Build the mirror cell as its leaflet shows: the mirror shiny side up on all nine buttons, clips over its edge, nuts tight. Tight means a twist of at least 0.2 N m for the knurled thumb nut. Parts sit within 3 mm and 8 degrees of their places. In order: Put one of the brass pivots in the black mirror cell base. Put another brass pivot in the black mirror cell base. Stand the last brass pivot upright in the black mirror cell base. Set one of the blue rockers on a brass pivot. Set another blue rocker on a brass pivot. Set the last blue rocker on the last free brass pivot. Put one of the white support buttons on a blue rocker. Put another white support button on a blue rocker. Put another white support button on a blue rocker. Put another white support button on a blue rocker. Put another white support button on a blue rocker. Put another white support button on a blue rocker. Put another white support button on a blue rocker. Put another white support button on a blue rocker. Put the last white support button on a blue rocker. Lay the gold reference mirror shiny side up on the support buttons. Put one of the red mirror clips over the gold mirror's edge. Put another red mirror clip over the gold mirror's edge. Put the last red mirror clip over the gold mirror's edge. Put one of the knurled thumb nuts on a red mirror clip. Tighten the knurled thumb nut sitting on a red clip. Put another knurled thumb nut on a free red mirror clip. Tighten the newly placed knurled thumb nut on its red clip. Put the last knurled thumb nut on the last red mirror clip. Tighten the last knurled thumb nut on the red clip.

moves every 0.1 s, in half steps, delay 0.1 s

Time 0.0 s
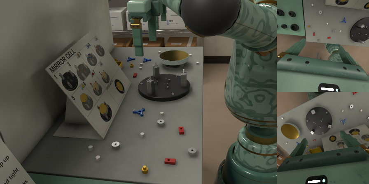C529 R517570516501600499469499405110e559521574 L499565432499600499532501595110e526527366

hold
B500496504
B502487513
L503498503 B504474526
R502500506 B506462538
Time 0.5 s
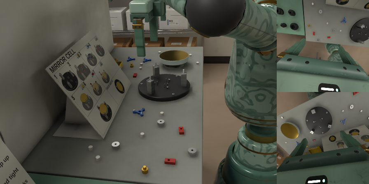C529 R517570517501600499472500404110e558521576 L501565432499600499530501595110e528527367

B508452548
B510445556
B511440562
B511440561
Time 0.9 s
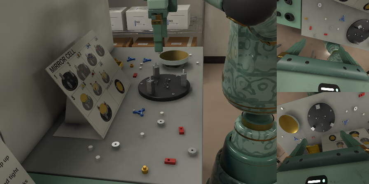C529 R515570524501600499486499401110e547521587 L511565438499600499516501599110e546527376

B511441559
B509447554
B507455545
B506466534
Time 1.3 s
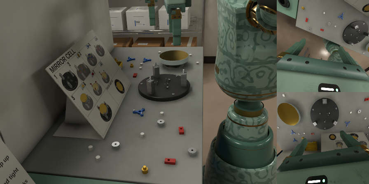C529 R510571532502600499503499400110e532521599 L521564447500600499499501600110e566527391

B504479521
hold
hold
hold
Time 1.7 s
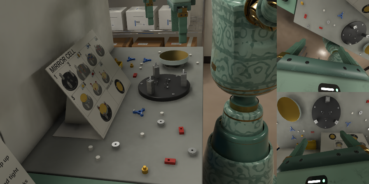C529 R508571534502600499508499400110e525521604 L523565450500600499494501600110e574527398

hold
hold
hold
hold
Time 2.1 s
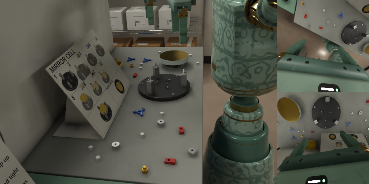C529 R508571534502600499508499400110e525521604 L523565449500600499494501600110e573527398

R498506507500502500497
R492514522500502500489
R482530541500504500500
R473544556500506500488
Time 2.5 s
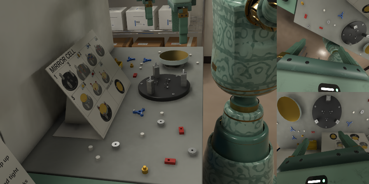C529 R507573537501600499507499400099e525522605 L523565449500600499494501600110e573527398

R469558572500510500500
R463564585500512500488
R462570589500512500500
R460572590500512500487
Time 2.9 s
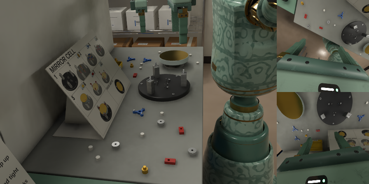C529 R500585552502600499499499400075e526529617 L523565449500600499494501600110e573527398

R460570593501512502500
R460570596501512502484
R460568593500510500500
R460572593500510500488
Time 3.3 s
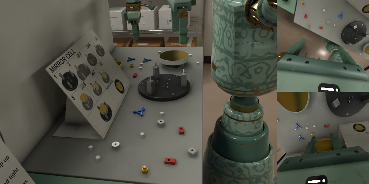C529 R492600571502600499491499400046e530538629 L523565449500600499494501600110e573527398

R462578589501510502500
R465582578501510502500
R471588560501508502500
R480590542501506502500
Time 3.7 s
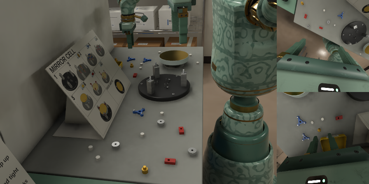C529 R484617589502600499484499401034e533547637 L523565449500600499494501600110e573527398

R489576525501504502500
R496560511
R500540503
R498528501
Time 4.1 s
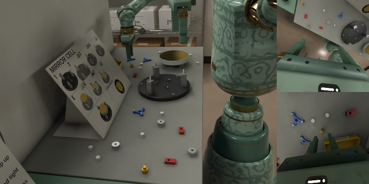C529 R482632594502600499482500402034e532555637 L523565449500600499494501600110e573527398

R500516500
hold
hold
hold
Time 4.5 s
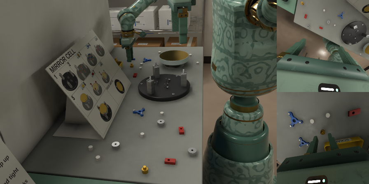C529 R482635594501600499482499402034e532557636 L523565449500600499494501600110e573527398

hold
R502508499
R502520499
R502528499
R502530499
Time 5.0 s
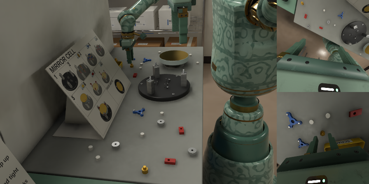C529 R482638593501600499482499402034e532559636 L523565449500600499494501600110e573527398

R502528499
R502522499
R502512499
R500504500
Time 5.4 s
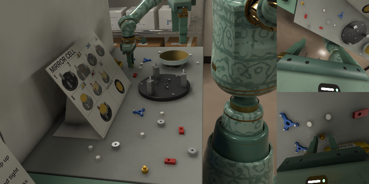C529 R482644593501600499482500402034e531562635 L523565449500600499494501600110e573527398

hold
hold
R500498500499500498466
hold
R502500499500500500500
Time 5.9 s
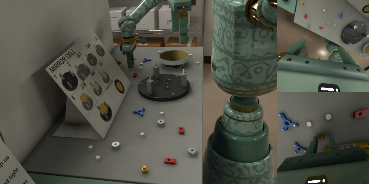C529 R482644593502600499482499402020e531562635 L523565449500600499494501600110e573527398

hold
hold
R501500502
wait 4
R501490502
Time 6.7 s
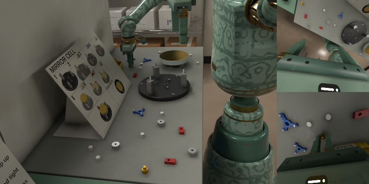C529 R482644593502600499482499402017e531562635 L523565449500600499494501600110e573527398

R503476497
R511462475
R522458448
R532464419
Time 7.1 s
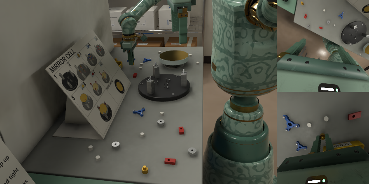C529 R483638590501600499482499402017e531560635 L523565449500600499494501600110e573527398

R541476399
R545480388
R547480384
R545480385
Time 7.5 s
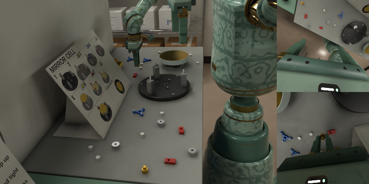C529 R492633569501600499482500402017e526557628 L523565449500600499494501600110e573527398

R546484387
R548484388
R549482392
R544482402
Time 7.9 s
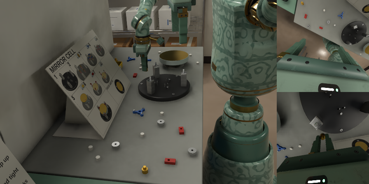C529 R501630545501600499481500402017e519557613 L523565449500600499494501600110e573527398

R537488413
R528502436
R517518460
R508524481
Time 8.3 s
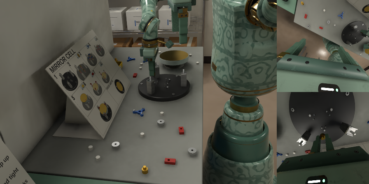C529 R508629529502600499482500402017e515557599 L523565449500600499494501600110e573527398

R505524493
R502514499
hold
hold
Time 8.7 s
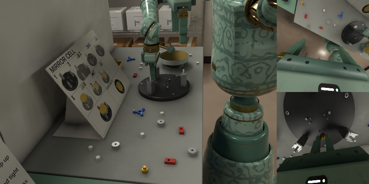C529 R509633527502600499482499402017e515560596 L523565449500600499494501600110e573527398

hold
hold
hold
R501498502
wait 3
R500502500
R500506500
R500508503
R500508503
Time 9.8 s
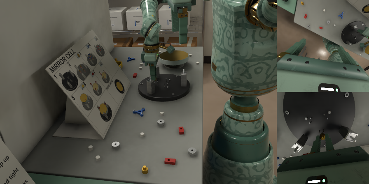C529 R509633527502600499482499402017e515560596 L523565449500600499494501600110e573527398

R498510501
R500510500
R501510502
R501510502
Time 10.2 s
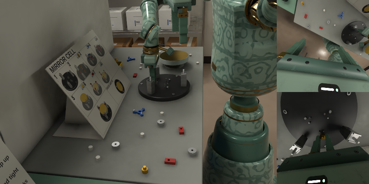C529 R508635528502600499482499402017e515562596 L523565449500600499494501600110e573527398

R500510500
R500510500
R500510500
R500508500
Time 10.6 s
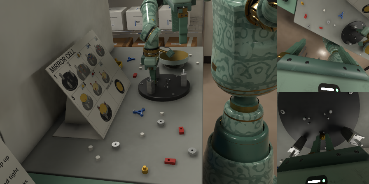C529 R508638528502600499482499402017e515563596 L523565449500600499494501600110e573527398

R500506500
hold
hold
R500500500
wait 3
R500500500500500500514
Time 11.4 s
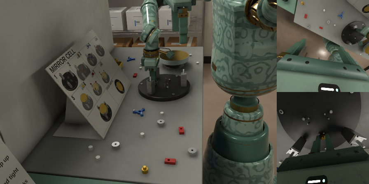C529 R508639528502600499482499402017e515564595 L523565449500600499494501600110e573527398

R500500500500500500510
hold
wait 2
R501490502
R500478503
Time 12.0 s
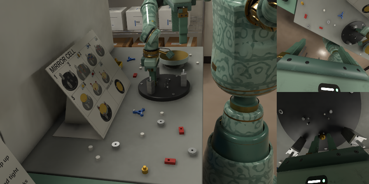C529 R508639528502600499482499402027e515564595 L523565449500600499494501600110e573527398

R496454511500504500500
R491434523500510500504
R470444555500528500500
R449474592500544500500
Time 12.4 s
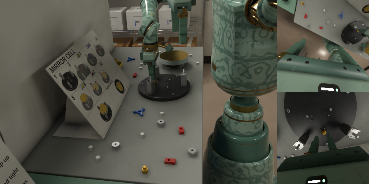C529 R507630530501600499479499402028e515558599 L523565449500600499494501600110e573527398

R437496612500556500500
R438502613500558500500
R442502612500558500500
R442502612502558499500
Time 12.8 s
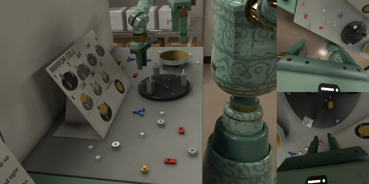C529 R495627550501600498445499416031e520556615 L523565449500600499494501600110e573527398

R441502611502556499500
R439502612501558502504
R439500612501558502500
R436500615501558502500
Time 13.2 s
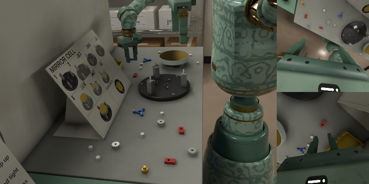C529 R483628572501600498416499446035e526557628 L523565449500600499494501600110e573527398

R435502613500556500500
R434506614500556500500
R440506609503554500500
R446504601503550500503
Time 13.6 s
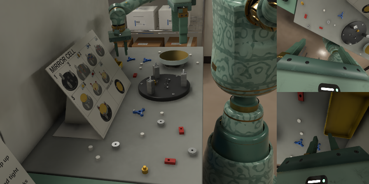C529 R468628596500600497401500485035e529559632 L523565449500600499494501600110e573527398

R458510581501540502500
R470522555501528502500
R482528528501516502496
R491528508
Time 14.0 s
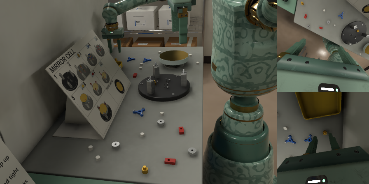C529 R459631614500600498401500516038e527562629 L523565449500600499494501600110e573527398

R497518500
R500506497501500502500
hold
hold
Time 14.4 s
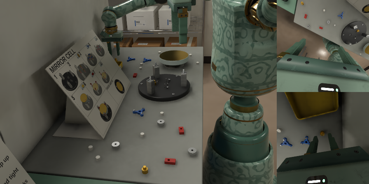C529 R457635615499600498402500518034e526565628 L523565449500600499494501600110e573527398

R500500500
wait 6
R502498499
hold
hold
hold
R501510502
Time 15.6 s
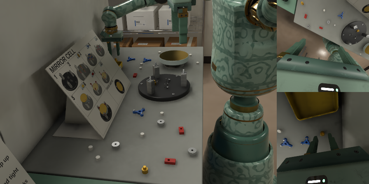C529 R457635615499600499402499518034e526565628 L523565449500600499494501600110e573527398

R503520503
R503530503
R501532502
R500530500
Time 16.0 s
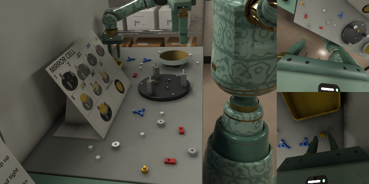C529 R458640615499600499402500518034e526567627 L523565449500600499494501600110e573527398

R500524500
R500514500
R500504500
hold
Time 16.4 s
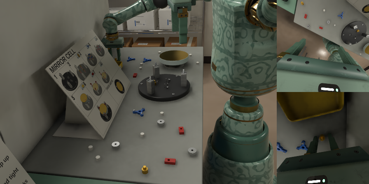C529 R457644615499600498402499518034e526570625 L523565449500600499494501600110e573527398

R503500500500500500466
hold
hold
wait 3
R502488499
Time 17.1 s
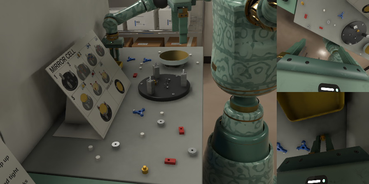C529 R458644615499600498402499518017e526570625 L523565449500600499494501600110e573527398

R502472496
R512450483500502500500
R528438464500506500500
R550442441500510500500
